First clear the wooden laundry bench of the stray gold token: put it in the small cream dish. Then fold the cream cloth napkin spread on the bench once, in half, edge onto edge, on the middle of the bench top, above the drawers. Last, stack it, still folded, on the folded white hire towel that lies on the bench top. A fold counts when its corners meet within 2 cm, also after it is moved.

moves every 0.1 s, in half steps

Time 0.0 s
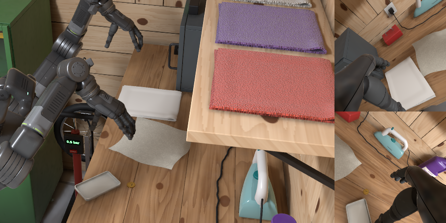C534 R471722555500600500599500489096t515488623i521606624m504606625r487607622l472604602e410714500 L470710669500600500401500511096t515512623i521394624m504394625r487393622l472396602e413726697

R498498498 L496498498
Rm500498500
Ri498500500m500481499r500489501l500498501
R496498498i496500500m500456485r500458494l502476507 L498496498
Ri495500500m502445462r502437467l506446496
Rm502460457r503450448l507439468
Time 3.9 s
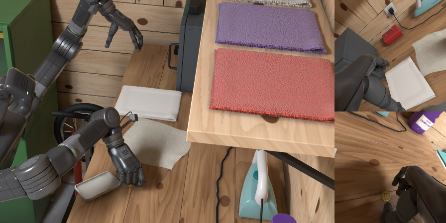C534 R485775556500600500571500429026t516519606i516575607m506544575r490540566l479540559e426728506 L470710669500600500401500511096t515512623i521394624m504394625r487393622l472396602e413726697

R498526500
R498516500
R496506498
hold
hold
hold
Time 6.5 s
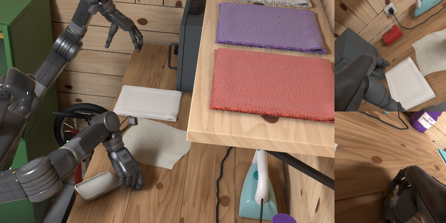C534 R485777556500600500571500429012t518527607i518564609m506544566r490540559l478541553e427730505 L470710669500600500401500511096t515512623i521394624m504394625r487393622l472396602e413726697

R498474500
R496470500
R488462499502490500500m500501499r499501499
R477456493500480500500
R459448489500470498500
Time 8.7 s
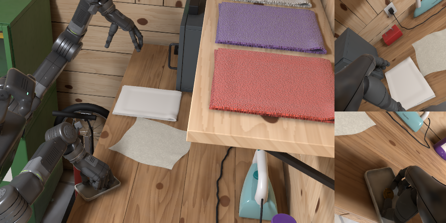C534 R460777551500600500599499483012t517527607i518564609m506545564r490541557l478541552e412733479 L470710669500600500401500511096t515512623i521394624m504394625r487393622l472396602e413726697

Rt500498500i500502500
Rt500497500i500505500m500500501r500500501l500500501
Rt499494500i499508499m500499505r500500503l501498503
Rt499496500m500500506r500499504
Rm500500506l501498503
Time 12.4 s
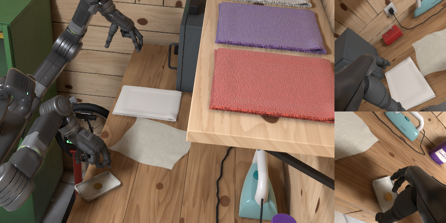C534 R455760562500600500598499483081t517495624i519602625m505580624r490540566l478539560e412722489 L470710669500600500401500511096t515512623i523394624m506394625r490460567l479462561e413726697

Rt498488499i505505500m502538507 Ll500499499
Ri503503500m501517500
hold
R500498500t499503501i501495501m500496500 L498500496t500497501i500506501m500503500
R509496507502502500500t499508501i500489501m500489500 L509512489500504500500t500492501i500511501m500508500
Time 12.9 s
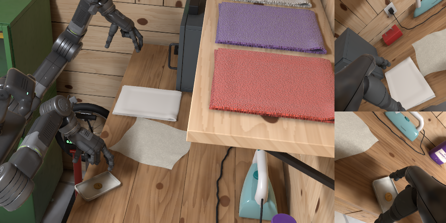C534 R456760562501600500598499483096t515489624i524600626m506603626r490540566l478539560e412722489 L471710669500600500401500511096t515511623i523399625m506396625r490460566l479461560e413727697

R520492516502504500500t499511501i500489500m500489500 L523528479498508500500t500488501i501514501m500512500
R533490528504508500500t500512501m500489500 L538544470498512500500t500488500i501512500m500512500
R540488535504510498500t500511500i500493499m500488500 L545554463496514502500t500489500i500510500m500512500
R549486542504510498500t500510500i500496500m500495500 L554564456496516502500t500494500i500504500m500506500
R555482547504510498500t500503500i500495500m500495500 L560570449496516500500t500494500i500503500m500505500
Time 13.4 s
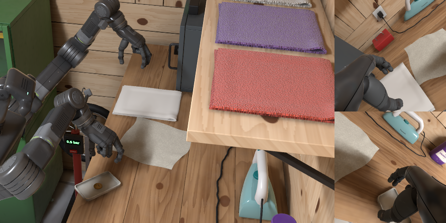C534 R466757571500600503597500476065t515507625i523588625m506587626r490540566l478539560e417721498 L482724660499600497403499523066t515494624i524414626m506412625r490460566l479461560e418733698

R559482549504510498500t500503500i500496500 L565576445496516500500t500496500i500501500m500501500
R557484549504510498500t500507500i500496500m500495499l501501499 L563576445496516500500t500487500i499506500m500506500r500499498l500500498e529532493
R558486551504510497500t500500499i500498500m500499500l501500500 L563576445496516500500t500498500i500501500m500501500r500499500l500500499e529528489
R558490551504510497500t500504500i500497500m500498500 L563576447496516500500i500499500m500501500l500500501
R557500549502508496500t500498500i501500500m500501500 L560578451498514500500t500505500l500500501
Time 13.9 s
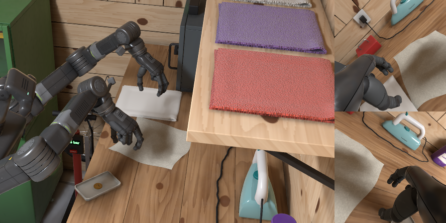C534 R481754584502600506594500467057t515511624i523583625m506583625r490540566l479539560e424721516 L499744647497600494407500536058t515489624i524416626m506415625r490459566l479461560e426741696

R553514547502506498500 L556580454498512500500
R542526537502504498500 L545574459
R531530526i500501500 L534564468
R518530516 L523550477
R511526509 L514538484
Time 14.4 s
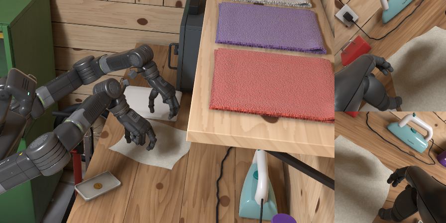C534 R491761592502600507594500465060t515509625i524584625m506584625r490540566l479539560e428725527 L509761639497600494408500540060t515491624i524416626m506415625r490459566l479461560e433749693

L507520491
R500504500 L500506496
hold
hold
hold
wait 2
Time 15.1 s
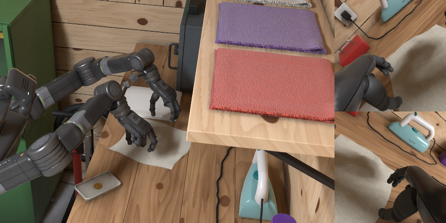C534 R491763593503600507594500465060t515509624i524584625m506584625r490540566l479539560e429726528 L510763638497600494408500540060t515491624i524416626m506415625r490459566l479461560e433750693

R496498500 L496496498
L496494498
L496494498e498496500
Le500496498
hold
R498498498
R498502498 L498504498
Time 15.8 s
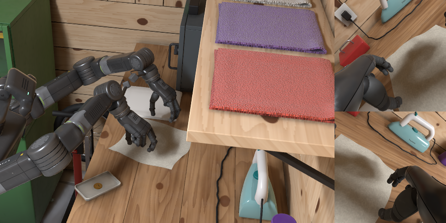C534 R491763593503600507594500465060t515509625i524584625m506584625r490540566l479539560e429726528 L510763638497600494408500540060t515491624i524416626m506415625r490459566l479461560e433750693

R498512498 L496512498
R498524498 L496524500
R498534498 L498534500
R498536498 L500536500
R498532500 L498530500
